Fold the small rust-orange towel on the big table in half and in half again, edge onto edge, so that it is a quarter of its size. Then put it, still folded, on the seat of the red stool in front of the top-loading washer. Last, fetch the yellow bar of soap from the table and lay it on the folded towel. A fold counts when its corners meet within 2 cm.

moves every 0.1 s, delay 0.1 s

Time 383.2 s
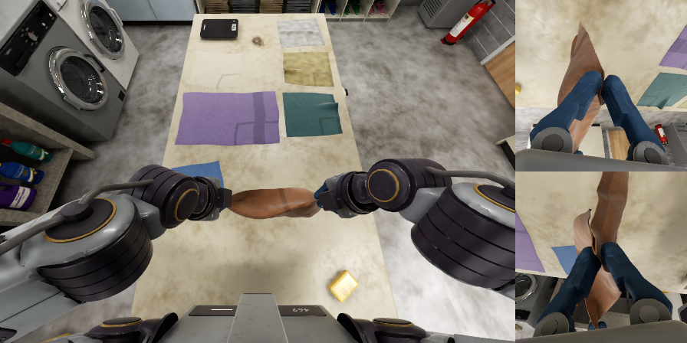C569 R535598270481597511530517406002e589534222 L481598269517597517500483599001e425527221 E500569

hold
hold
hold
hold
hold
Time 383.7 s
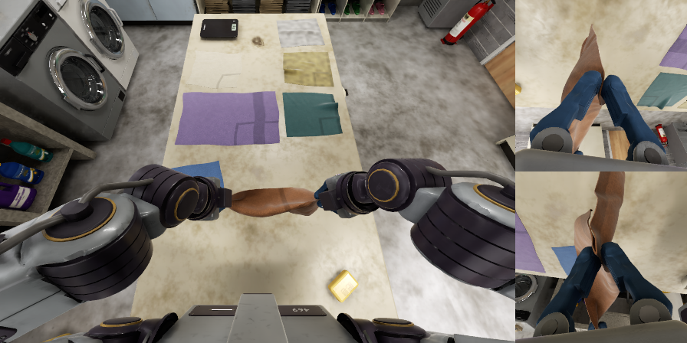C569 R535598270481597511530517406002e589534222 L481598269517597517500483599001e425527221 E500569

hold
hold
hold
hold
hold
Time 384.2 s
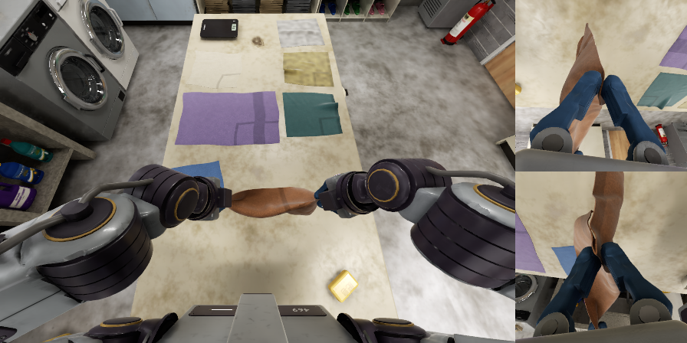C569 R535598270481597511530517406002e589534222 L481598269517597517500483599001e425527221 E500569

hold
hold
hold
hold
hold
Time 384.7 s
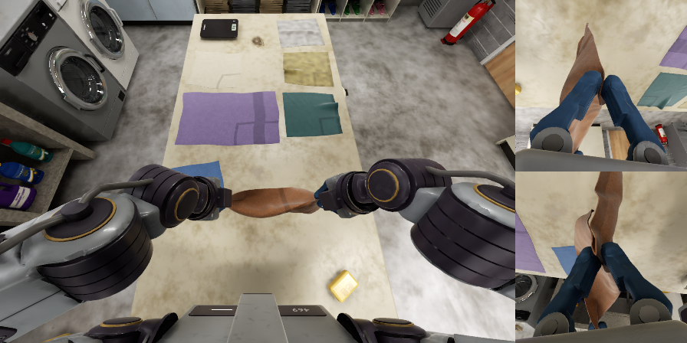C569 R535598270481597511530517406002e589534222 L481598269517597517500483599001e425527221 E500569

hold
hold
hold
hold
hold
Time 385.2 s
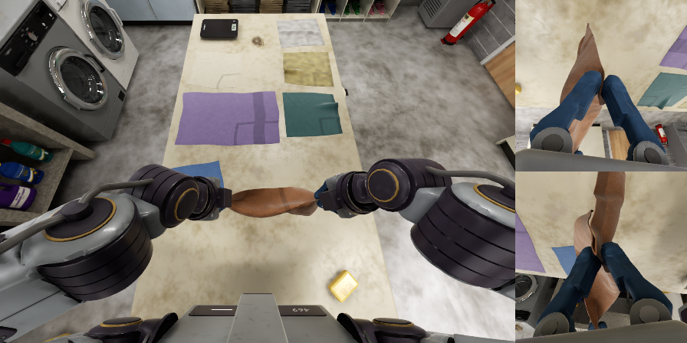C569 R535598270481597511530517406002e589534222 L481598269517597517500483599001e425527221 E500569

hold
hold
hold
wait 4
R500501501 L500501501
R500507507e502505510 L500507508e501503510
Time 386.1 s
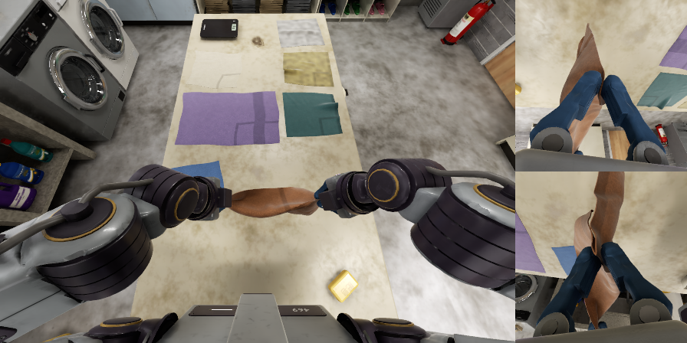C569 R535598270481597511530517406002e589534222 L481598270517597517500483599001e425527222 E500569

R501516514e503509521 L499516515e501507522
R501525523500500501500e503515532 L499525524e501512535
R502531529e500516535 L499531529e503515539
R502534532e495515535 L498535532e507516539
R502536534500501500500e491514533 L498536534e511516536
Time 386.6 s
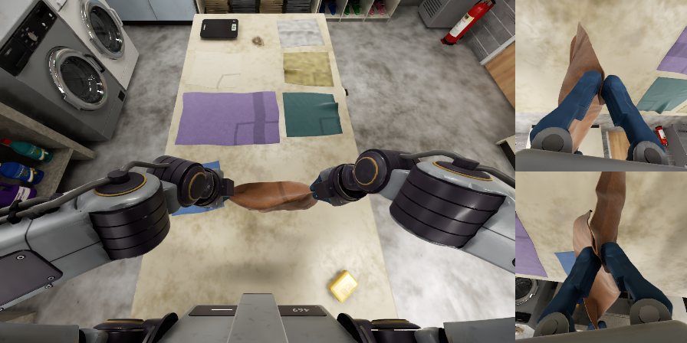C569 R536609280480597510530516406002e589539233 L481609280517597516500484599001e426532234 E500569

R501536535e487512532 L498536535499500500500e513517535
R501536536499500500500e484512531 L499536536e515518533
R501536536499500500500 L499536536499499500500e518518531
R501535537499500500500 L498536537499499500500
R501534537499500500500 L499534537499500500500
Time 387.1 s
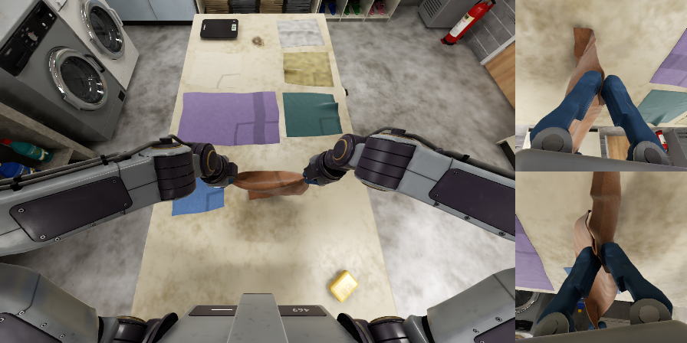C569 R536623295480598507530513405002e583545247 L480624295517598514499486599001e433539248 E500569

R501533539499500500500 L499532539498500500500
R500531540498500500500 L499531540498500500500
R500529541 L499529541498500500500
R500527539498500500500 L499527539498500500500
R500524536 L500524536
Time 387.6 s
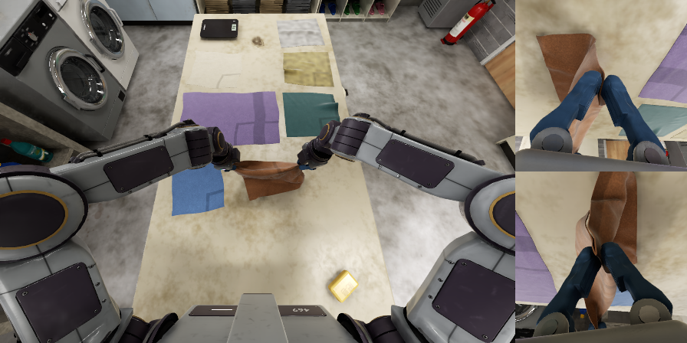C569 R536635309480598504530510405002e573554259 L480635309517598510500490599001e440550259 E500569

R500521530499500500500 L500521531499500500500
R499516525 L500517525499500500500
R500511516500500500500 L500511516
R499505509
hold
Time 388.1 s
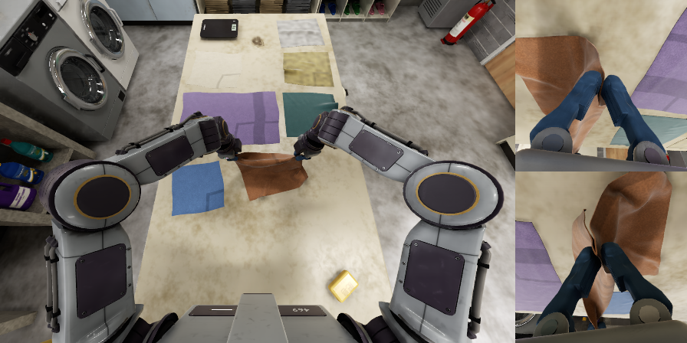C569 R536641319480598503530509405002e567561264 L480641318517598508500492600001e445558264 E500569

hold
hold
hold
hold
hold
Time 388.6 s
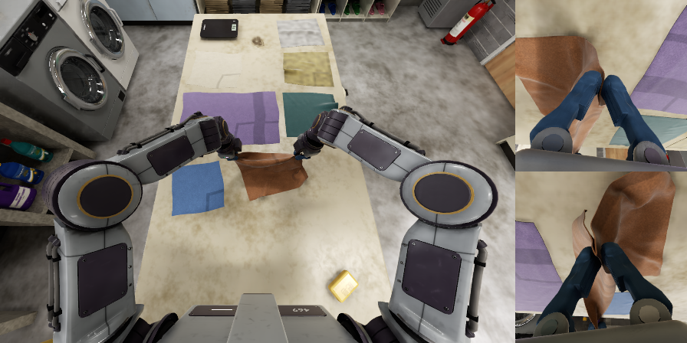C569 R536641319480598503530509405002e566561264 L480641318517598509500491600001e445558264 E500569

hold
hold
hold
hold
hold
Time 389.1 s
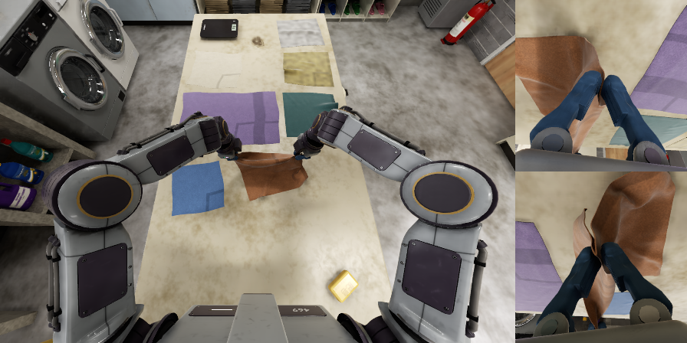C569 R536641319480598503530509405002e566561264 L480641319517598509500491600001e445558264 E500569

hold
hold
hold
hold
hold
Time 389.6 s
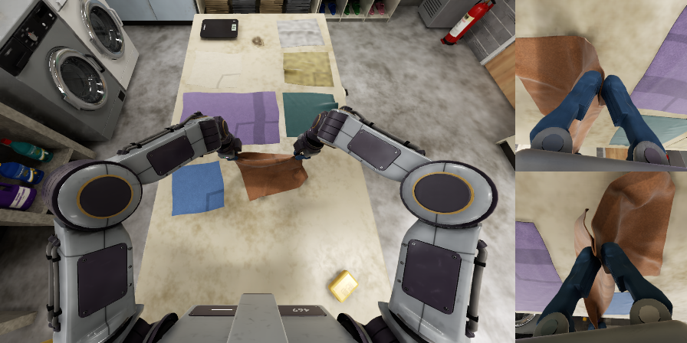C569 R536641319480598503530509405002e566561264 L480641318517598509500491600001e445558264 E500569

hold
hold
hold
hold
hold
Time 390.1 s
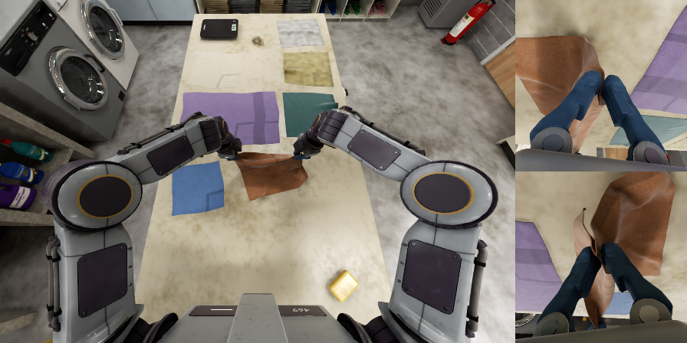C569 R536641319480598503530509405002e566561264 L480641318517598509500491600001e445558264 E500569

hold
hold
hold
hold
hold
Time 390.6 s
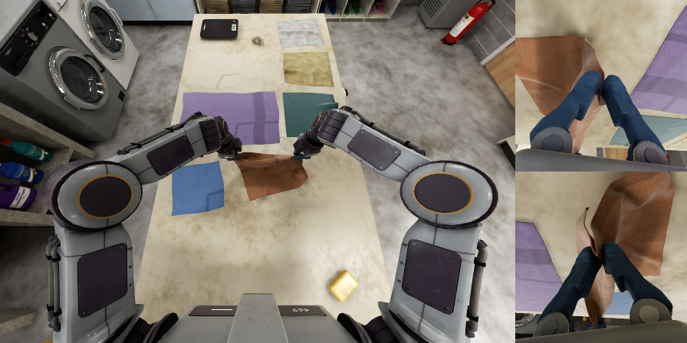C569 R536641319480598503530509405002e566561264 L480641319517598509500491600001e445558264 E500569

hold
hold
hold
hold
hold
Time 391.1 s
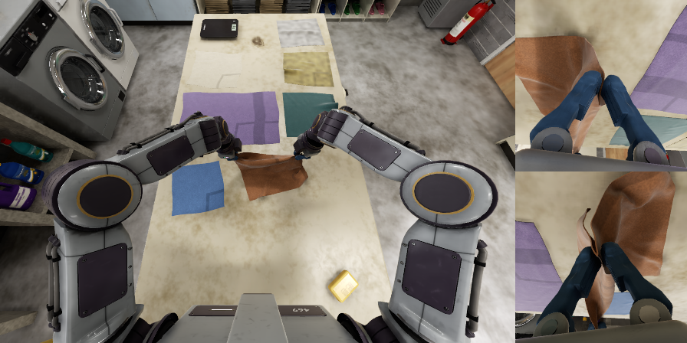C569 R536641319480598503530509405002e566561264 L480641318517598509500491600001e445558264 E500569

hold
hold
hold
hold
hold
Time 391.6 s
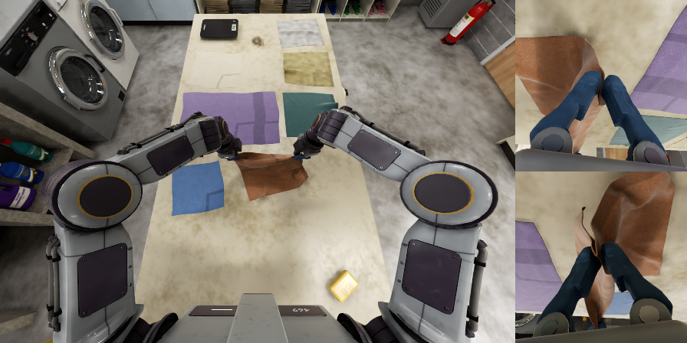C569 R536641319480598503530509405002e566561264 L480641318517598509500491600001e445558264 E500569

hold
hold
hold
hold
R500501501499500500500 L500501501
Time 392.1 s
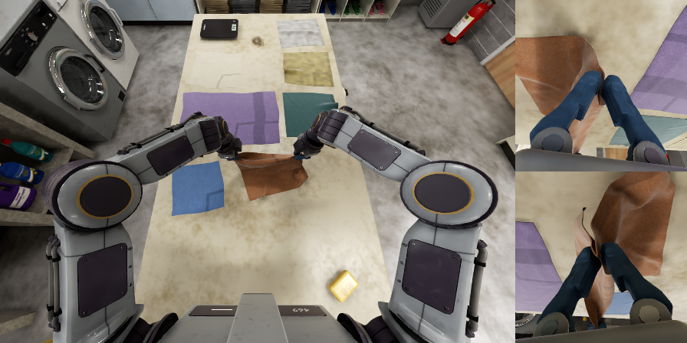C569 R536641319480598503530509405002e566561264 L480641318517598509500491600001e445558264 E500569

R500507504497501500500 L500507505498500499500
R500515509495501500500 L500515509495500499500
R501523515493501500500 L499523514493499499500
R501528518492500500500 L499528518491499500500
R501530518491500500500 L499529519491499500500
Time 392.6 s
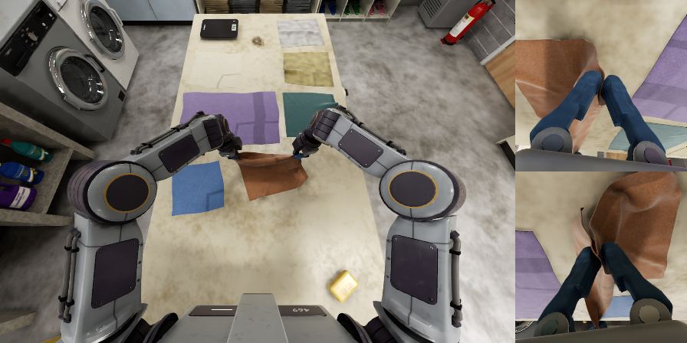C569 R536649323480598494529500404002e560569268 L480649323517598501499500600001e449567268 E500569

R500529517492500500500 L499528517492500500500
R499525516493500500500 L500524515493500500500
R499520513495500500524 L500520512495500500525
R499513507 L501513508497500500500
R499507503
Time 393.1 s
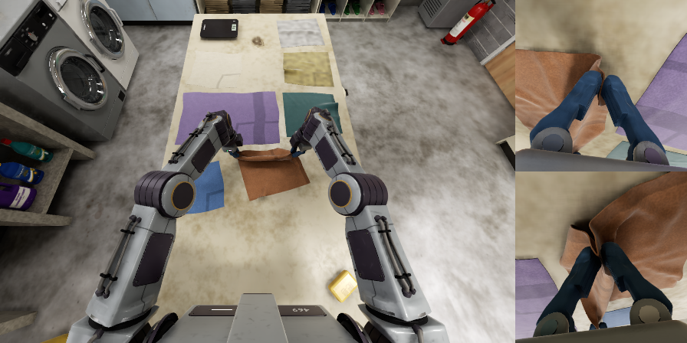C569 R536657328480597485529492405006e550592271 L480657328517598492499508600005e457587270 E500569

R499502501500500500500 L501503501
hold
R500500501
hold
hold
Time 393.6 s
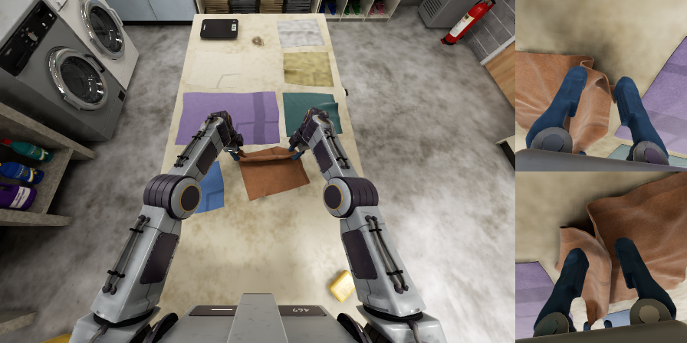C569 R536657329480597485529492405026e549593270 L480657329517598492499508600026e457588270 E500569

R501498501 L499498500
R504489501503500500500e503482501 L496488500502500500500
R508478499506499499500e509462502 L494478497505499500500
R512471493508496497500e519443499 L498471484506494502500
R515470486508492494500e527438495 L506470467506490505500
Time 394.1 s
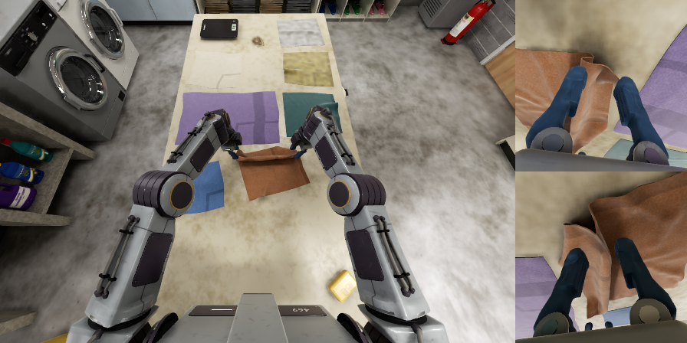C569 R538653329480598491530497405026e552584271 L478652328517598497497504600026e454578270 E500569

R515477478507489492500e527445491 L516477450503486508500
R514484474506487491500e524455489 L523485440500483509500
R512491472505486490500e520465489 L527492437498481509500e499470488
R511495473505486490500 L527496437498480509500
R511505473504488491500 L525505443498483508500
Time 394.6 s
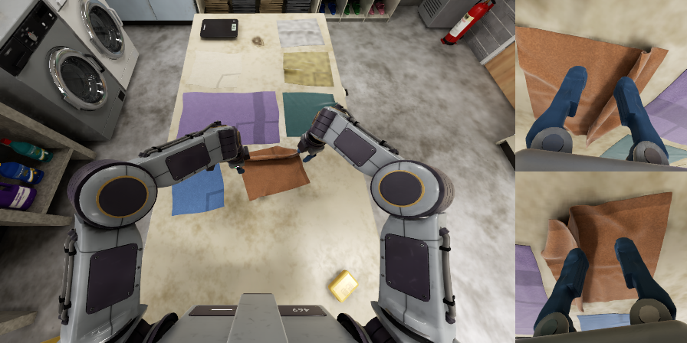C569 R544646319493600498545501411026e562565267 L487646305507600502473500596026e450559264 E500569

R511515474503491493500 L521515450498487507500
R510524477501494496500 L516525462498492504500
R507527482 L511528473
R505520489 L506521485
R502511494
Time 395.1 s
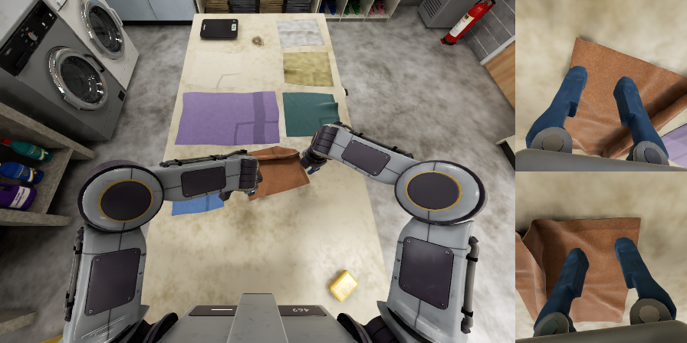C569 R547654311500600500553500415026e567564265 L493654290500600501462500592026e454561265 E500569

hold
hold
hold
R500504498500505499500 L500504501500501500500
R500508496500510499500 L500508501500503500500
R500512493500515499500 L500512501500505501500
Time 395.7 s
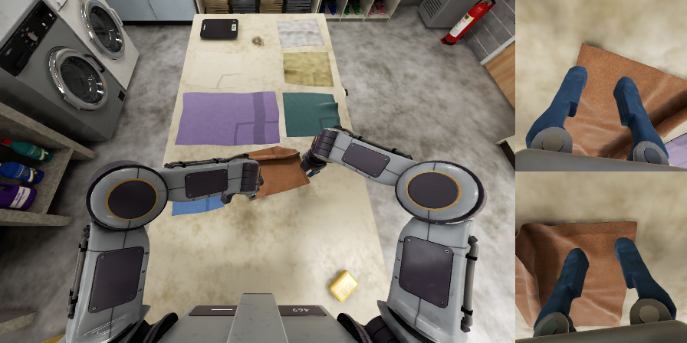C569 R547656310500600500549500413026e568565266 L494656290500600500463500593026e454562265 E500569

R501513492500516500500 L500513500500506501500
R501512492500516500500 L500512500500506501500
R500510494500513500500 L501510500500505500500
R500507496500509500500
hold
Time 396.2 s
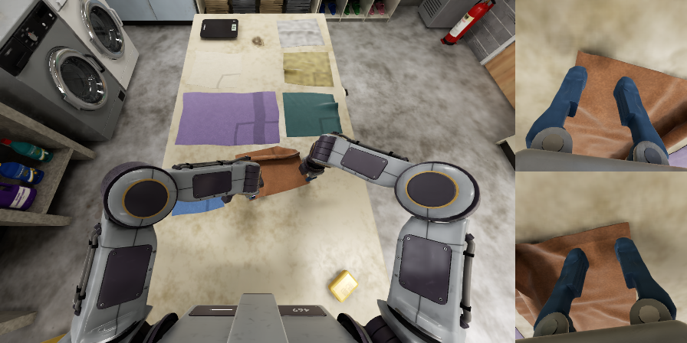C569 R548660307501600500532500405026e570568266 L494660290500600500469500595026e456565266 E500569

L500501500
hold
hold
L500501500
R500502500 L500503500
R500504500 L500505500
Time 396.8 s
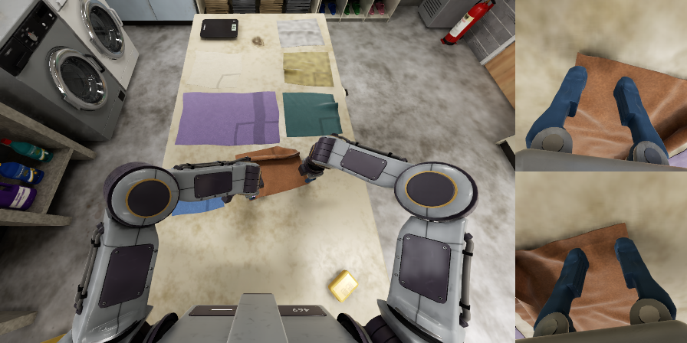C569 R548661307500600500530500404026e570568266 L494661290500600500470500595026e456565266 E500569

R501506500 L499506500
R501506500 L499506500
R500506500501500501500 L500506500500501500500
R500506499 L500506500
R500506499 L500506500
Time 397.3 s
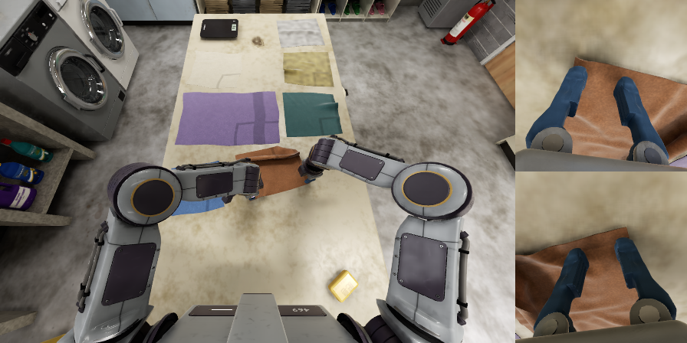C569 R548663307500600500530500404026e570569267 L494664290500600500471500596026e457567267 E500569

R500506499 L500506500
R500506500 L500506500
R500506500 L500506500
R500506500 L500506500
R500506500 L500506500
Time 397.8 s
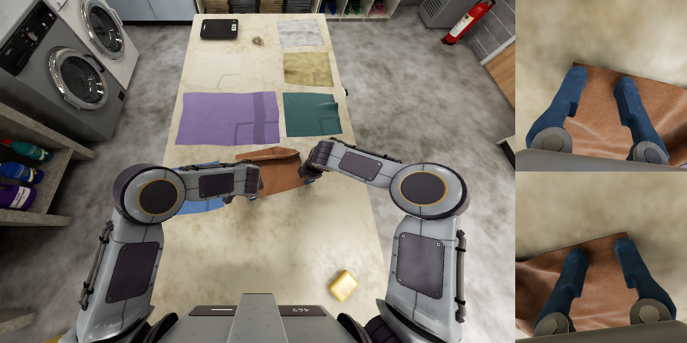C569 R548666306500600500530500404026e570571267 L494666290500600500471500596026e457569267 E500569

R500500500 L500500500
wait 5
L500501500
R500502500 L500502500
R500503500 L500503500
R500504500
R500504500500500500490 L500503500500500500490
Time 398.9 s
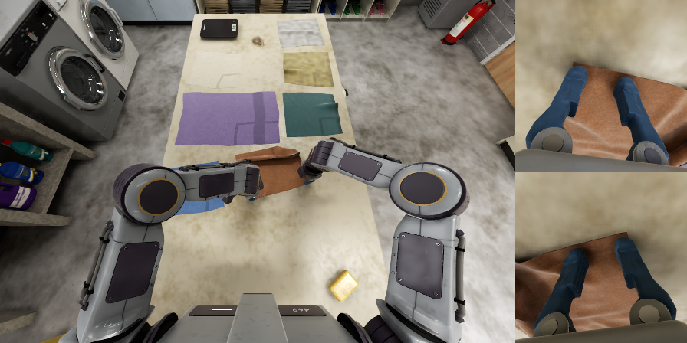C569 R548666306500600500530500404026e570571267 L494666290500600500471500596026e457569267 E500569

R500504500500500500490 L500503500500500500490
R500503500500500500490 L500503500500500500490
L500503499500500500490
R500502499500500500490 L500502499500500500492
R500502499500500500492 L499502499500500500494
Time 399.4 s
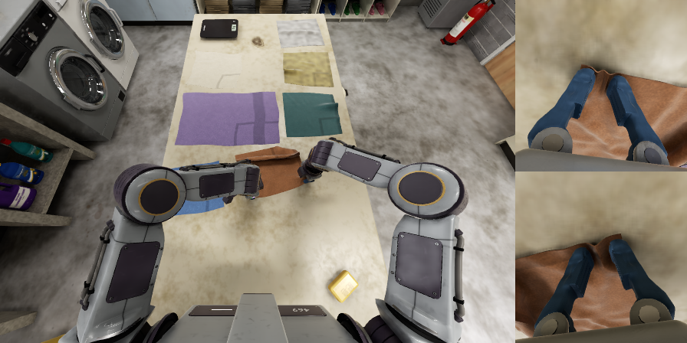C569 R548666306500600500530500404012e570571267 L494666290500600500471500596008e457569267 E500569

R500502499500500500494 L499502499
R500503500 L499502500500500500495
R500502500500500500495
R500503500
L500503499
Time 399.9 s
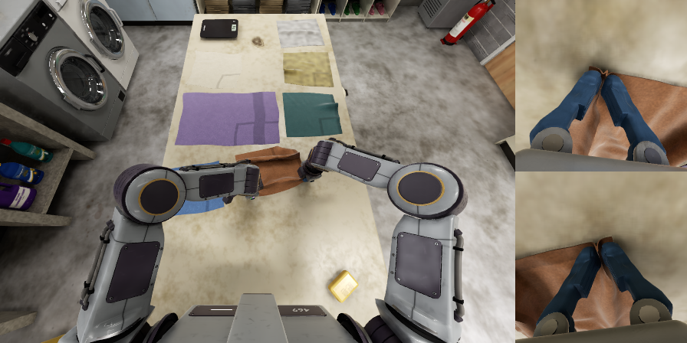C569 R548666307500600500530500404002e570571267 L494666290500600500471500596002e457569267 E500569

R500503499
hold
hold
hold
hold
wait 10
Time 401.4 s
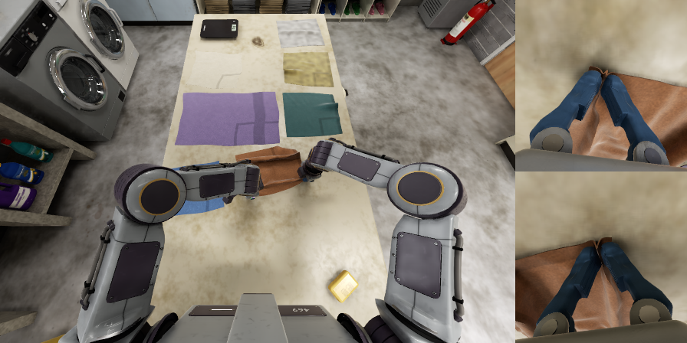C569 R548666307500600500530500404002e570571267 L494666290500600500471500596002e458569267 E500569

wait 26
R499493494502501500500 L499493496502501501500
R498482490505502501500 L498482494504502501500
R497468484507503502500 L497468491507503502500
R497458481508504503500 L496459489509504502500
R497453478508505503500 L496453488509505503500
R496451475508506502500 L494451486508506503500
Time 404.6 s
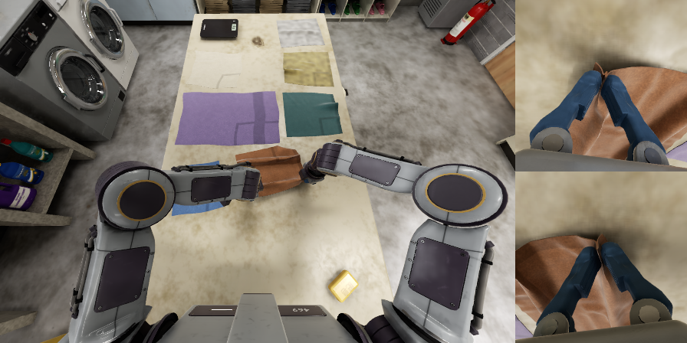C569 R547656302498600509526509404002e577560261 L493656287499600508474492596002e455557263 E500569

R496451472506507501500e521468471 L494451484506507502500
R495451470504507501500 L493451484505507502500
R495452469503507501500 L493452483503507501500
R495452469502507500500 L493452483503507501500e480469474
R495452469502507500500 L493452483503507501500e478472473
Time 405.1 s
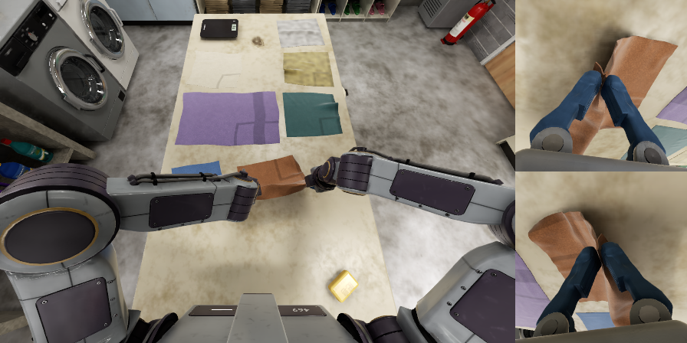C569 R545636290497598518516518403002e585548248 L490636281498599517483483597002e449542252 E500569

R495452469502507500500 L493452483502508501500
R496453469501508500500 L494452483501508501500
R497453470500507500500 L495453484500507501500
R497456473498507500500 L495455486499506501500
R497460477497506500500e504490478 L496460487498505500500
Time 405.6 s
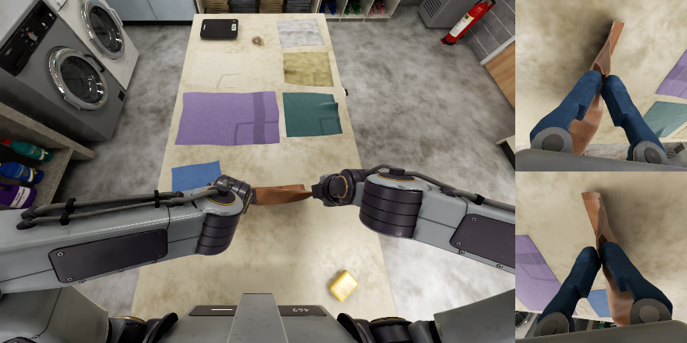C569 R543614277498598521506521402002e588538234 L487614274499598520495480598002e440532240 E500569

R497467481497505499500e504496487 L497466490497505500500
R498473485497504499500e503498492 L498473492497504500500
R499483491 L499482495
R499491495
hold
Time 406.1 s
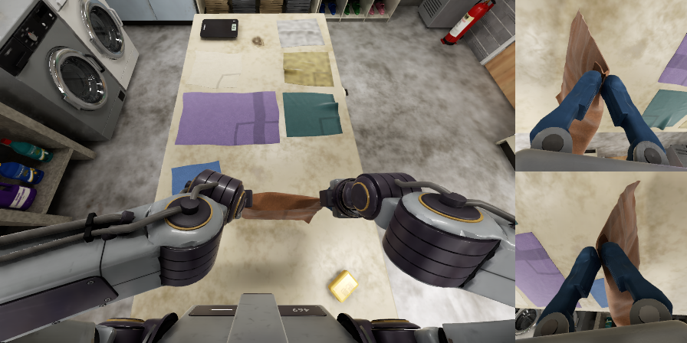C569 R542604271500598518501518402002e589537230 L486604271500598517499483598002e436529234 E500569

hold
hold
hold
hold
hold
